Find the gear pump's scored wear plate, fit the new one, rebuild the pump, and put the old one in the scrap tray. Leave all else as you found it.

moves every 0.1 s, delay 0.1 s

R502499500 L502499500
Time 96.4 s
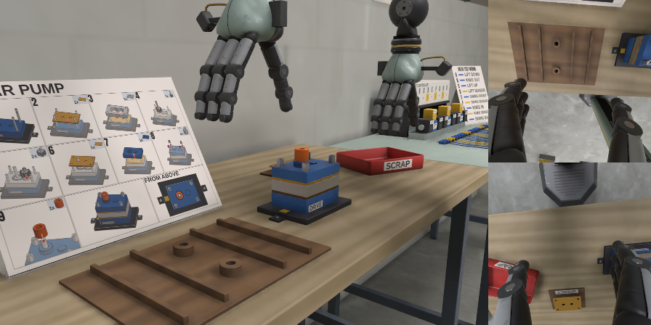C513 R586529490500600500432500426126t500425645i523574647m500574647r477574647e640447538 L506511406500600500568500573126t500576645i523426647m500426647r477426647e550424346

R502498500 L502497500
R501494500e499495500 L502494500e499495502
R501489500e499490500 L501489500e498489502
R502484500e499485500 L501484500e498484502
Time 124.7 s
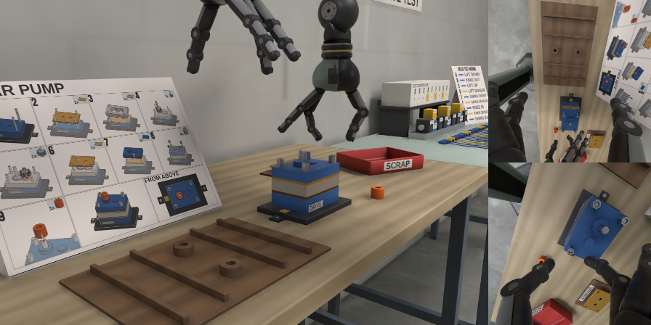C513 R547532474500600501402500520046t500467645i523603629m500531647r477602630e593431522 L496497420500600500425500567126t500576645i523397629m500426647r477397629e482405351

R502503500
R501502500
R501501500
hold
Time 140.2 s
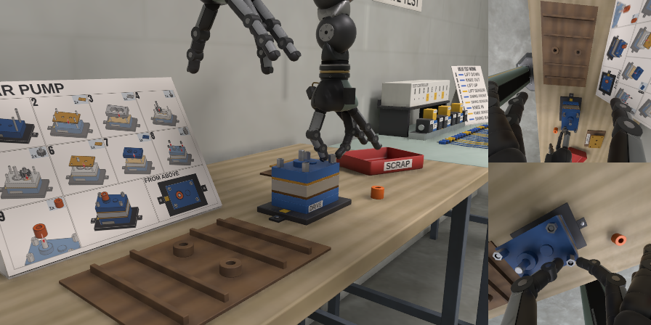C513 R547541473501600499597500524020t500480645i523604628m500518645r477601630e590433521 L496497420500600500425500567126t500576645i523397629m500426647r477397629e482405350

R502499501500555500500i500499501m500500501r500501499
R502499501500556500500e505511502
R502500500500556500500
R502500500500555500500e504510501
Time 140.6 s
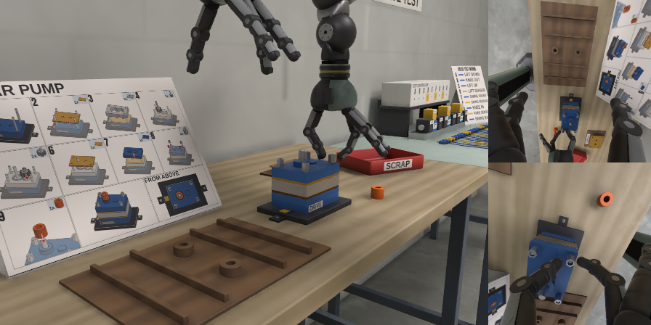C513 R547541473500600499582500443021t500480645i523603629m500519647r477602629e593439522 L496497420500600500425500567126t500576645i523397629m500426647r477397629e482406350

R503500500500555500500e500500500
R502499500500555500500
R502499500500556500500e499500499
R502500500500556499500e499501499
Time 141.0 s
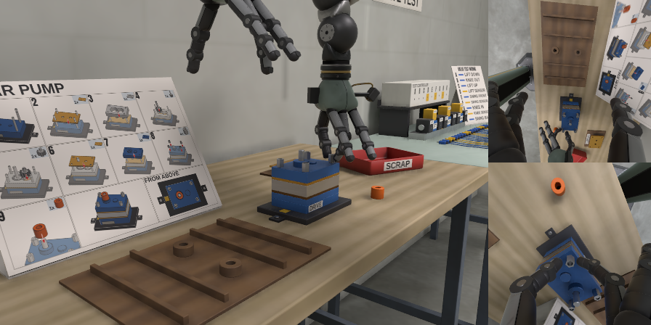C513 R547541473499600499513499401021t500480645i523603629m500519647r477602629e594439522 L496497420500600500425500567126t500576645i523397629m500426647r477397629e482405350

R502500500500556500500e499501499
R502500500500556500500e499498500
R502499500500555500500
R502499499500555500500e500500500
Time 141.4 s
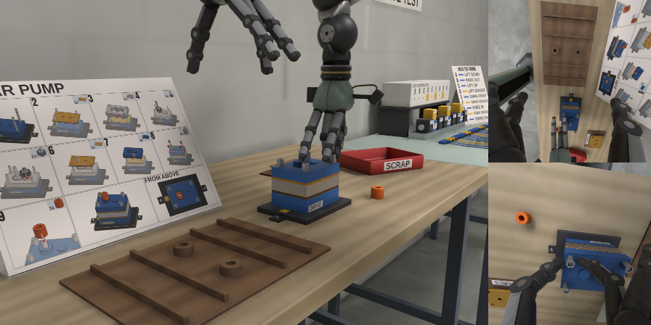C513 R547542474499600500433500426021t500480645i523603629m500519647r477602629e594440522 L496497420500600500425500567126t500576645i523397629m500426647r477397629e482406350

R502499499500555500500e500500500
R501499499500555500500e497495499
R502500500500556500500
R502499500500552500500e503506501
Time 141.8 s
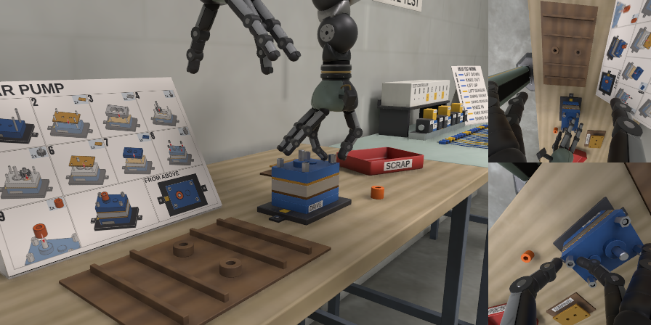C513 R547542474500600501400500501021t500480645i523603629m500519647r477602629e593440522 L496497420500600500425500567126t500576645i523397629m500426647r477397629e482406350

R502499499500539500500
R501499499500521500500
R501499499500509500500
hold
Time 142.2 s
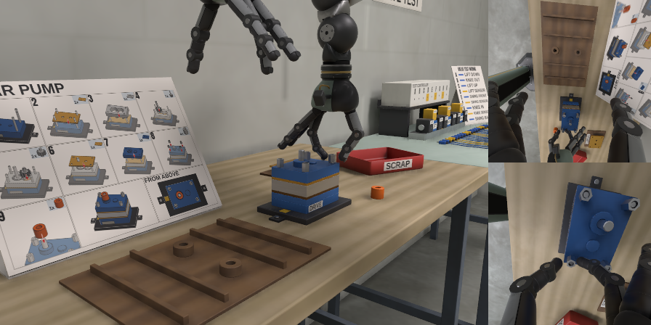C513 R547541474500600500412500548021t500480645i523603629m500519647r477602629e594442522 L496497420500600500425500567126t500576645i523397629m500426647r477397629e482406350

hold
hold
Rt500507500i500501499m500490497r500501499
hold
Rm500490497
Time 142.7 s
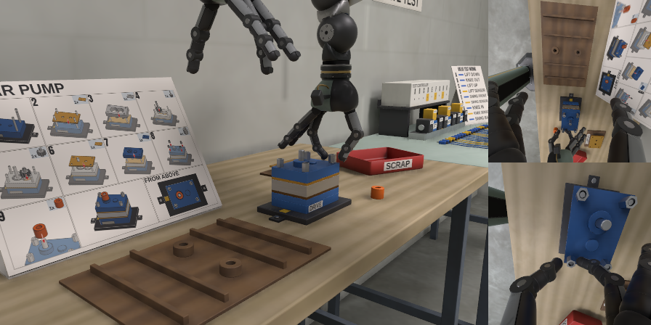C513 R547541474500600500413500549015t500482645i523603628m500515646r477603629e594442522 L496497420500600500425500567126t500576645i523397629m500426647r477397629e482406350

Rm500490496
hold
Rt500503499
Rt500504499
Rt500505498
Rt500506498
Rt500506498
Rt500506498
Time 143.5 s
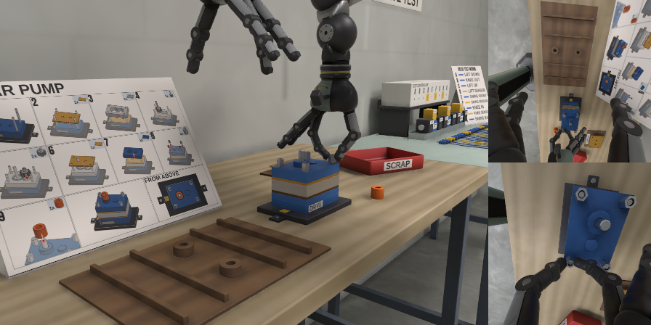C513 R547541474500600500413500548009t500487645i523604628m500514645r477603628e594442522 L496497420500600500425500567126t500576645i523397629m500426647r477397629e482406350

hold
R502499500500499501500
R502500500500492501500
R502500501500481500500
R502499501500466500500e497490500
R502499501500453500500
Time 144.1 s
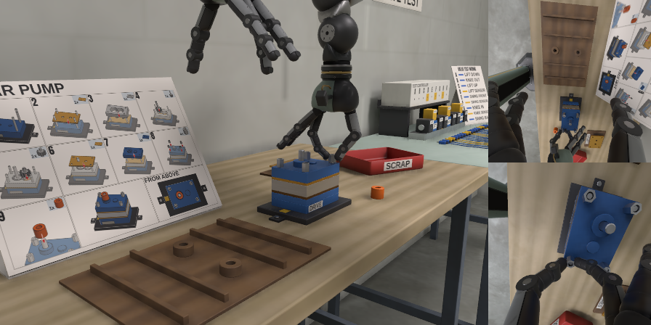C513 R547542474500600500404500529008t500488645i523604628m500514645r477603628e593440522 L496497420500600500425500567126t500576645i523397629m500426647r477397629e482405350

R502499501500447500500
R501499501500446501500e495485499
R501499501500444501500
R501499501500445500500
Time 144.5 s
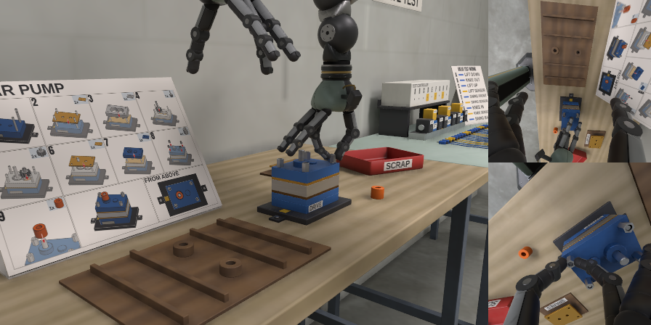C513 R547541474499600500413499451008t500487645i523604628m500514645r477603628e591434521 L496497420500600500425500567126t500576645i523397629m500426647r477397629e482406350

R501499501500445500500
R501499500500445500500e493483496
R501499500500445501500
R501499500500445501500
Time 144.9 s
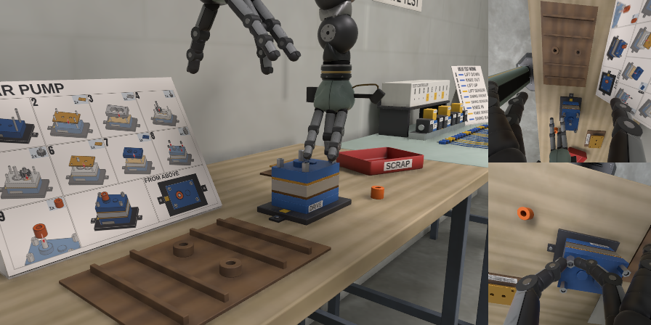C513 R547541473499600499478499402008t500487645i523604628m500514645r477603628e589427520 L496497420500600500425500567126t500576645i523397629m500426647r477397629e482405350

R501499500500445500500t500499500e492485494
R501499499501446500500
R500499500501446501500e494492494
R500499500500446500500t500502499e499496500
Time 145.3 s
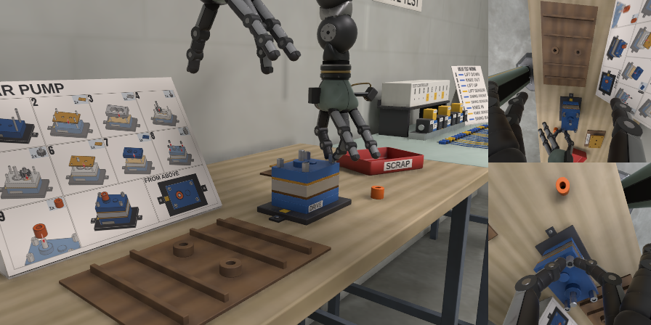C513 R547541473500600499558500419009t500485645i523604628m500512645r477603628e585422517 L496497420500600500425500567126t500576645i523397629m500426647r477397629e482406350

R500498501500445500500t500504498e500501500
R500499500500446501500t500506498
R501500500500446501500e500500500
R500499500500446500500t500502500e499502499
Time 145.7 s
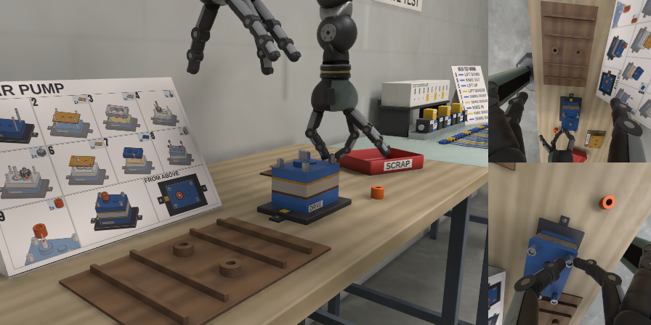C513 R548541473500600499599500489009t500486645i523604628m500513645r477603628e585421517 L496497420500600500425500567126t500576645i523397629m500426647r477397629e482406351

R501499500500446500500t500503500e501505501
R501499499500445501500t500504500
R501499499500446501500t500506499e500502500
R501499499500446501500t500507498
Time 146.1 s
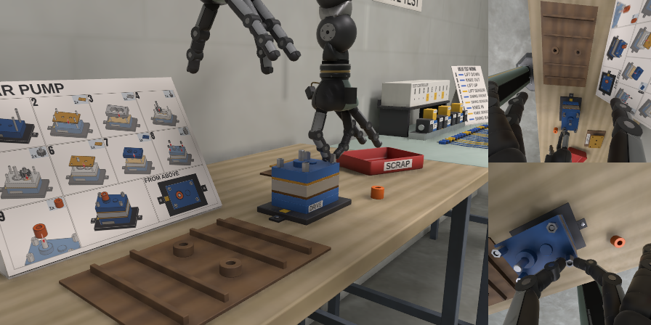C513 R548541473500600499575500566009t500486646i523604628m500513645r477603628e585421517 L496497420500600500425500567126t500576645i523397629m500426647r477397629e482405351

R502499499500446500500t500507496e499501499
R502499499501447500500
R502499500500460500500
R502498500500475500500
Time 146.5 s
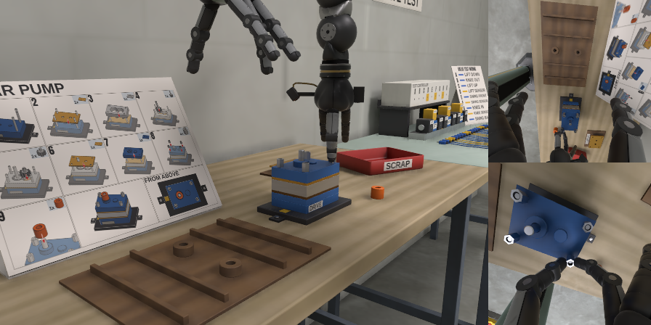C513 R548541474500600500507500600009t500487645i523604628m500513645r477603628e584420515 L496497420500600500425500567126t500576645i523397629m500426647r477397629e482405351

R502499500500488501500
hold
hold
hold
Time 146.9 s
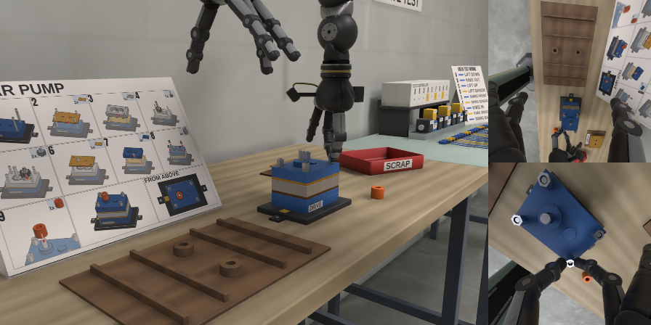C513 R548541474500600500491500600009t500487645i523604628m500513645r477603628e584419515 L496497420500600500425500567126t500576645i523397629m500426647r477397629e482405350

hold
Rt500501500m500496498
Rt500499500m500499500
R501499500500501500500m500501500
R501499499500502500500
R501499499500506500500t500499500m500501500
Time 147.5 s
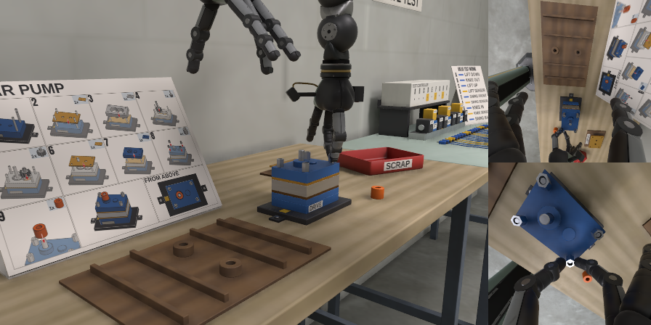C513 R548541474500600500492500600012t500485645i523604628m500515645r477603628e584419515 L496497420500600500425500567126t500576645i523397629m500426647r477397629e482405351

R502500500500513500500m500501500
R502500500500530500500t500497500m500503500
R502500501500547500500
R502500501499555500500t500497500
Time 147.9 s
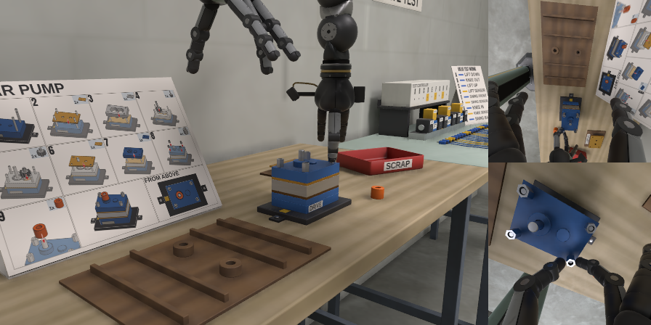C513 R548541473500600500536500593016t500483645i523604628m500518645r477603628e586423517 L496497420500600500425500567126t500576645i523397629m500426647r477397629e482405351

R501499500499556500500t500496500i500499501
R501499501500556500500m500501501r500499501
R501499500500555500500m500500501
R501500500500556500500m500500501
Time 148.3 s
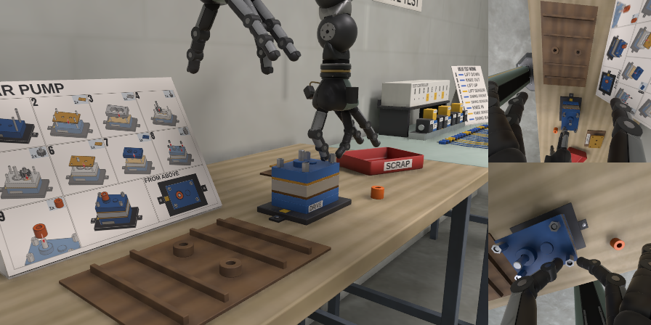C513 R548541473500600499594501535021t500480645i523603629m500519646r477603629e590430520 L496497420500600500425500567126t500576645i523397629m500426647r477397629e482405351

R501500500500556499500
R501500501500555500500e504511502
R502500501500555500500
R502499500500555500500
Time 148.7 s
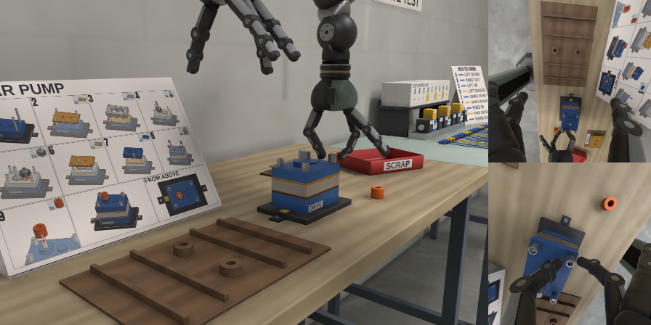C513 R547541473500600499588500452021t500480645i523603629m500519647r477602629e592436522 L496497420500600500425500567126t500576645i523397629m500426647r477397629e482406350

R502498501500556500500
R502499501500557500500e502503501
R502499500500556500500e499500499
R502499500500555500500e501503500
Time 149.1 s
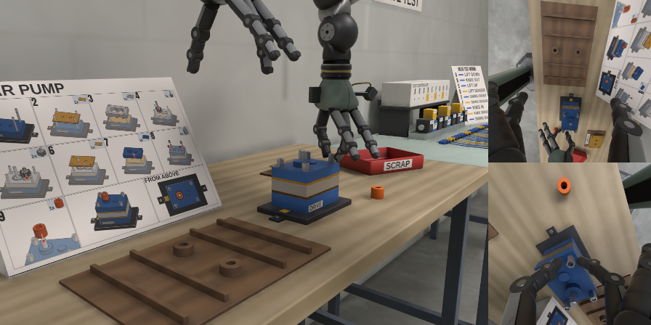C513 R547541473499600500522500402021t500480645i523603629m500519647r477602629e594439522 L496497420500600500425500567126t500576645i523397629m500426647r477397629e482405350

R502500500499556500500e500499500
R502500500499556500500
R501499499500556500500e498498499
R502500499500556500500e497499498
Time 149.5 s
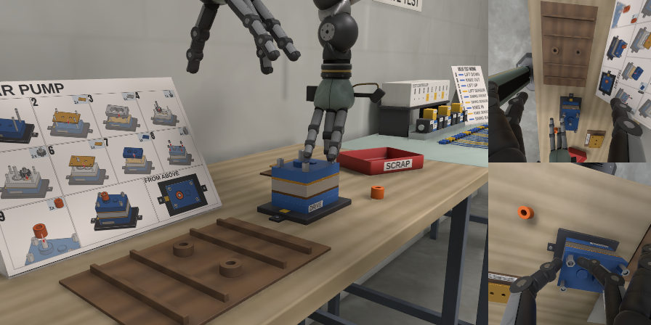C513 R547541474499600500441499419021t500480645i523603629m500519647r477602629e594439522 L496497420500600500425500567126t500576645i523397629m500426647r477397629e482405350

R502499499500556500500e498498499
R502499499499555500500e500500500
R502499499499555500500
R502499499500556500500e503510500
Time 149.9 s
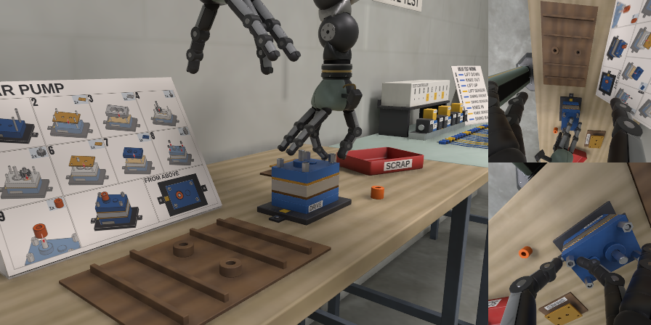C513 R547541474499600500400499491021t500480645i523603629m500519647r477602629e594440522 L496497420500600500425500567126t500576645i523397629m500426647r477397629e482406350

R501500500500553500500e499501499
R500499500500538500500e497495499
R501498499500522500500
R501499499500509500500
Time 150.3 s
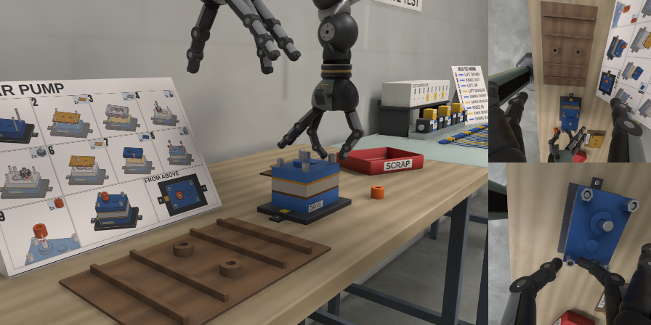C513 R547541474500600501412499548021t500480645i523603629m500519647r477602629e594440522 L496497420500600500425500567126t500576645i523397629m500426647r477397629e482405350

hold
R501499500500500500500
R502499500
Rt500507500i500501499m500496501r500501499
Rm500490497
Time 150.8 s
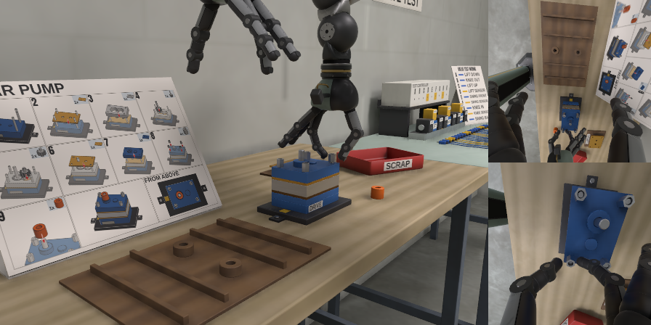C513 R547541474500600501413500550020t500481645i523603629m500518647r477603629e594441522 L496497420500600500425500567126t500576645i523397629m500426647r477397629e482405350

hold
Rm500490497
Rt500502500m500490496
Rt500503499
Rt500504499
Rt500505498
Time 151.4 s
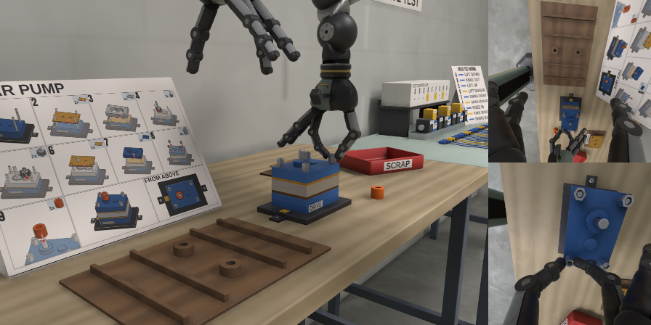C513 R547541474500600501413500550009t500487645i523604628m500513646r477603628e594441522 L496497420500600500425500567126t500576645i523397629m500426647r477397629e482405350

Rt500506498
Rt500507497
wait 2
R502500500500491500500
R502500501500480500500
R502500501500465500500e497490500
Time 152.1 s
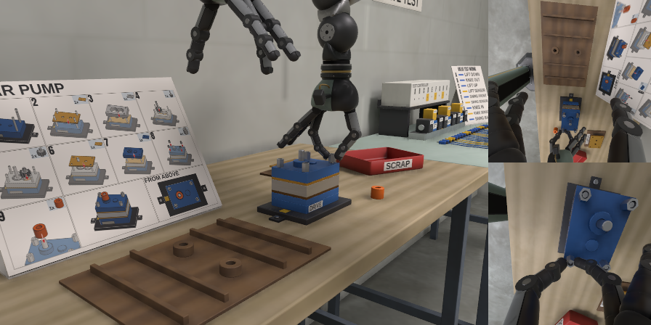C513 R547541474500600500407500536008t500487645i523604628m500514646r477603628e594440522 L496497420500600500425500567126t500576645i523397629m500426647r477397629e482405350

R502500501500452500500
R502500500500446500500
R502500500500445500500t500499500e494486498
R501500500500445500500t500499501
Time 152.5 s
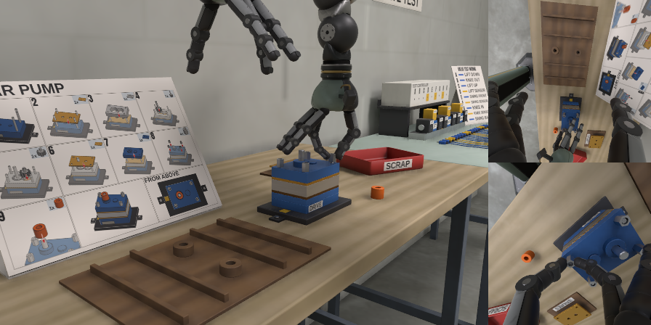C513 R547541474499600500408500461009t500487645i523604628m500513646r477603628e591434521 L496497420500600500425500567126t500576645i523397629m500426647r477397629e482405350

R501500500500445500500
R502499501500445500500e495486497
R502499501500446501500t500503500
R502500501500446501500t500506499e493485495
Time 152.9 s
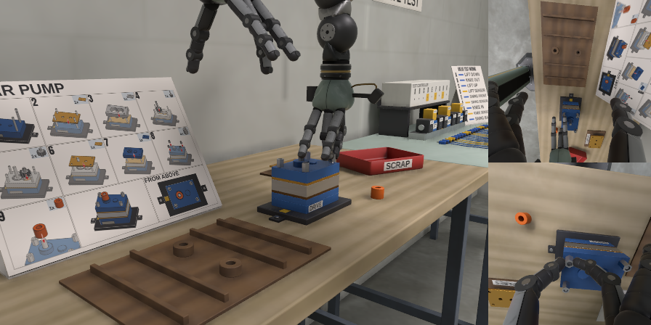C513 R547541473499600500468499405009t500485646i523604628m500512645r477603628e589428519 L496497420500600500425500567126t500576645i523397629m500426647r477397629e482405351

R501499502500446500500
R501499501500445500500
R500499500500446500500t500502498
R500499500500446500500t500503496e495494495
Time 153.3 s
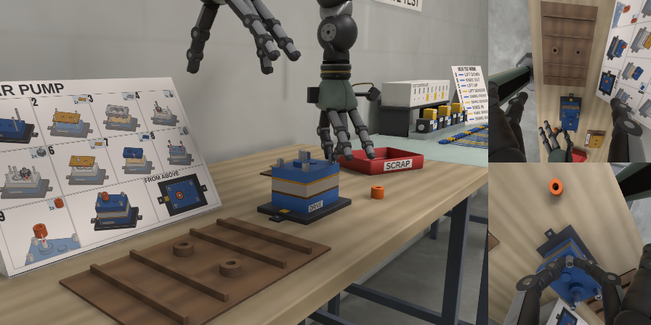C513 R547541473500600499548499412009t500486646i523604628m500512645r477603628e586422517 L496497420500600500425500567126t500576645i523397629m500426647r477397629e482405351

R501499501500445501500t500503496e501501501
R501499500500446501500t500505496e500501500
R500499500500445501500t500506497e499500499
R500499499500445500500t500508498e498500498
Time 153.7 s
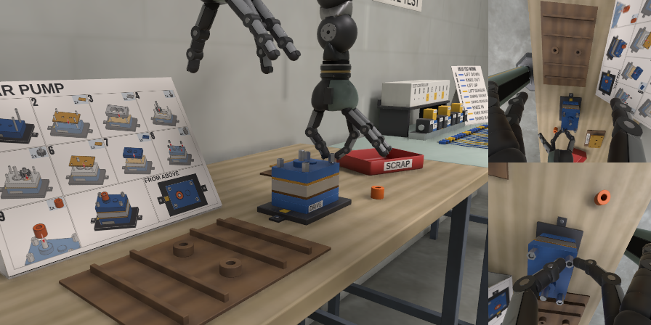C513 R548541473500600499597500477009t500486644i523604628m500512645r477603628e585422517 L496497420500600500425500567126t500576645i523397629m500426647r477397629e482405351

R500498499500445500500e499502499
R501499499500445501500
R501500499500444501500e499501499
R502499499500446501500e501502501
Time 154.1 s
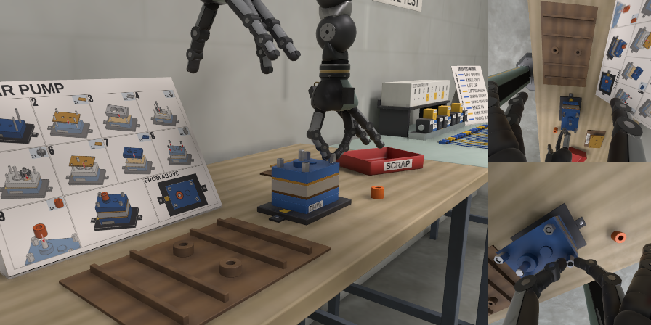C513 R548541473500600500582500557008t500487644i523604628m500513645r477603628e585421516 L496497420500600500425500567126t500576645i523397629m500426647r477397629e482406350

R502499499500445500500e499502499
R502500500500445500500e498500498
R502500499500447501500e500501500
R502499499500461501500e502504502
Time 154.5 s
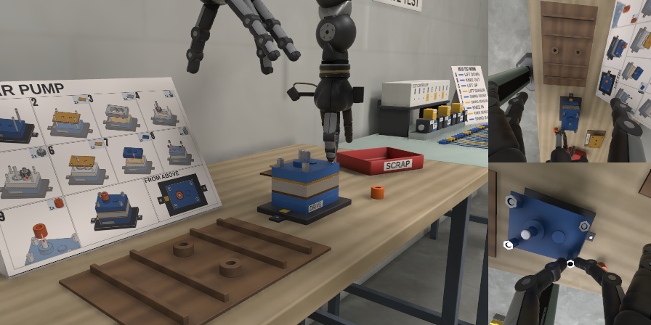C513 R548541473500600500514500599008t500487644i523604628m500514645r477603628e585421516 L496497420500600500425500567126t500576645i523397629m500426647r477397629e482405350

R502500500500475500500
R502500500500488500500
hold
hold
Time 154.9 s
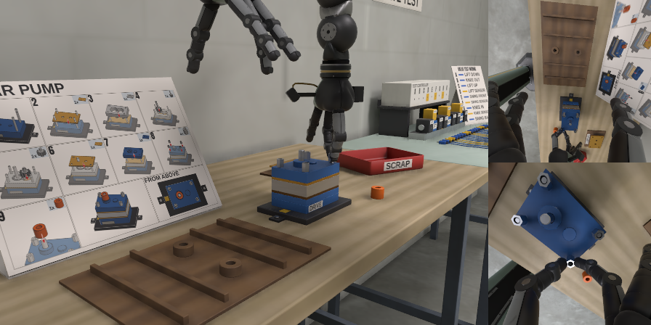C513 R548541474500600500490500600008t500488644i523604628m500514645r477603628e585421516 L496497420500600500425500567126t500576645i523397629m500426647r477397629e482405351

Rt500500501m500493497
Rt500500501m500497499
R502499500500501500500t500500499m500501500
R501499500500502500500t500500499
R501499500500506500500m500501500
R501499500500513500500t500499500m500501500
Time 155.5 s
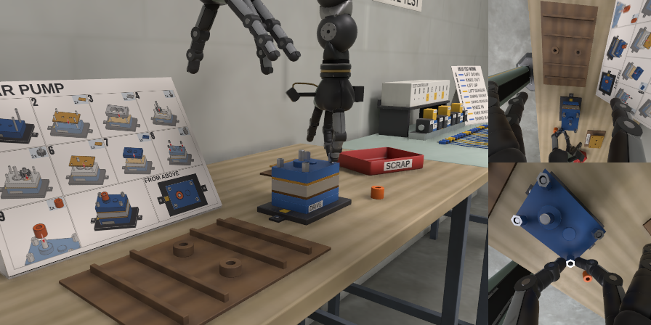C513 R548541474500600500493500600011t500486645i523604628m500515646r477603628e585422517 L496497420500600500425500567126t500576645i523397629m500426647r477397629e482405350

R501500500500531500500t500497500m500503500
R501500500500548500500m500503500
R502500500500555500500t500497500m500502500
R501500501500555500500t500496500
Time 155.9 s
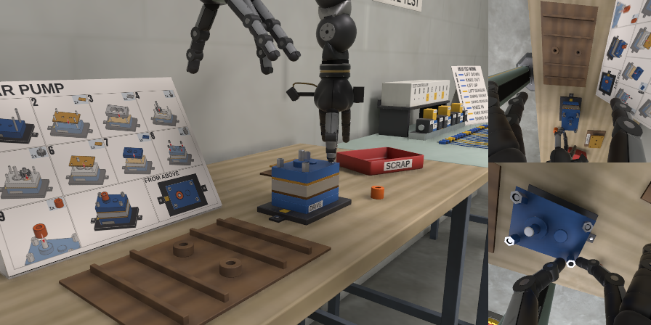C513 R548541473501600500546500589016t500484645i523604628m500518646r477603628e588427519 L496497420500600500425500567126t500576645i523397629m500426647r477397629e482405351

R501499500500555500500i500499501r500500501
R502499500500556500500t500497500m500500501
R502500500500556500500r500499501e505511503
R501500501500556500500
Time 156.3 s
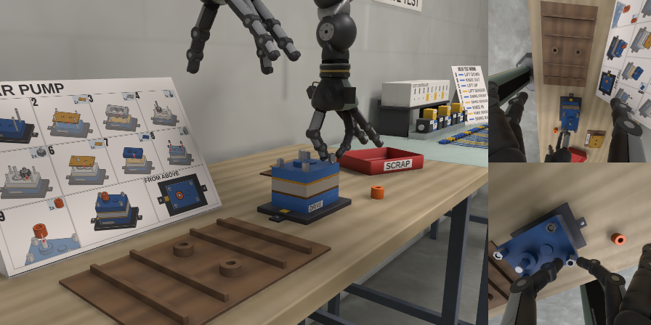C513 R548541473501600499597500524020t500480645i523603628m500519646r477603629e591433521 L496497420500600500425500567126t500576645i523397629m500426647r477397629e482406350

R501499501500555500500
R502499501500555500500
R502499501500555500500m500501500r500502498
R501500501500556500500e501502500
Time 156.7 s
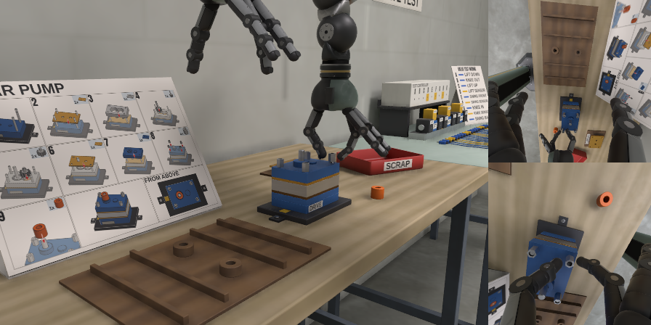C513 R547541473500600499582500443021t500480645i523603629m500518647r477601631e594440522 L496497420500600500425500567126t500576645i523397629m500426647r477397629e482406350

R501500500500555500500
R502499500500555500500e501503500
R503500500500556500500e499498500
R502499500500556500500
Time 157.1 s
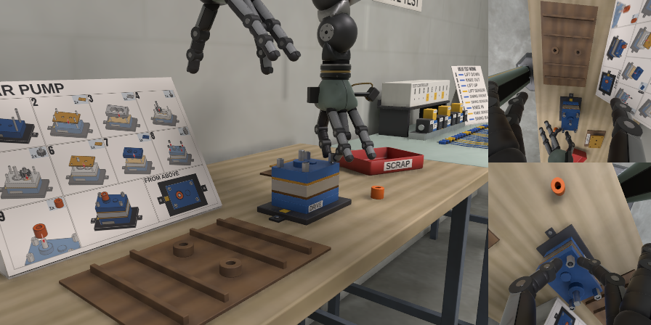C513 R547541473499600499511499401022t500480645i523603629m500519647r477601631e594439522 L496497420500600500425500567126t500576645i523397629m500426647r477397629e482406350

R502499499499555500500e498497499
R502500500499557499500
R501499499500556500500e498498499
R502500499500555500500e498498499
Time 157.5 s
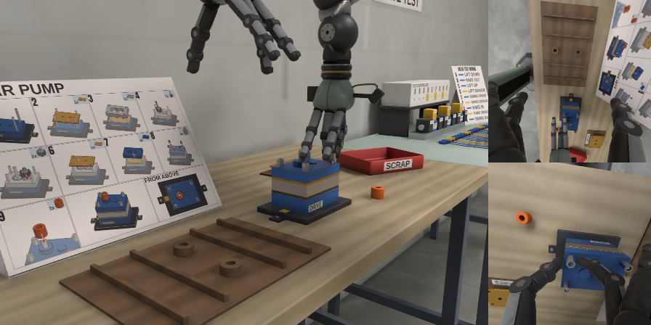C513 R547541474499600499432499426022t500480645i523603629m500519647r477601631e594439522 L496497420500600500425500567126t500576645i523397629m500426647r477397629e482405350

R502499499500555500500
R502499499500556500500e500500500
R502499500500556500500
R501499500500553500500e502507500
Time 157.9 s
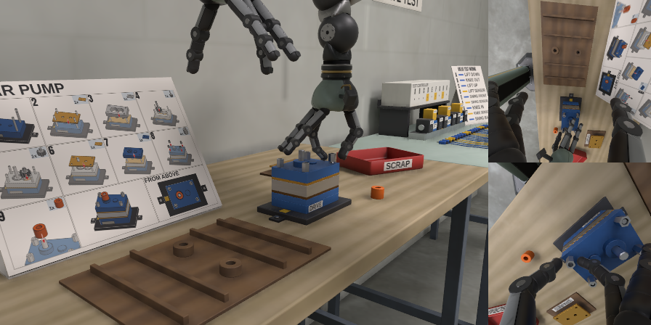C513 R547541474499600501400499501022t500480645i523603629m500519647r477601631e594440522 L496497420500600500425500567126t500576645i523397629m500426647r477397629e482405350

R501500500499538500500
R501499500500521500500
R502499500500509500500
hold
